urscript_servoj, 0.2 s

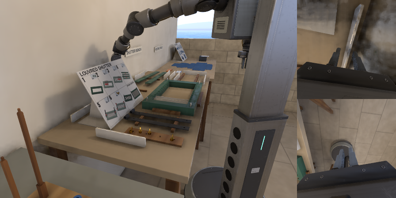R joints 79 43 -104 112 -73 -15 -12, 438 -289 159, 0 0 -100, -18 -98 0, 15. L joints 65 57 -117 43 -40 16 60, 445 709 45, 6 10 -99, 50 86 12, 38. Torso joints 942. Base. Camera -824 677 446, 92 -15 -37, -17 -99 0
servoj([1.3830, 0.7548, -1.8078, 1.9541, -1.2786, -0.2630, -0.2146]) # right
rq_move(221) # right
servoj([1.1303, 1.0023, -2.0435, 0.7580, -0.6987, 0.2810, 1.0463]) # left
rq_move(168) # left
set_torso([0.942])
set_base([0.000, 0.000, 0.0000])

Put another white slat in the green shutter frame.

servoj([1.3830, 0.7555, -1.8079, 1.9554, -1.2788, -0.2630, -0.2141]) # right
servoj([1.0857, 0.9692, -2.0407, 0.6907, -0.6696, 0.3127, 1.0458]) # left
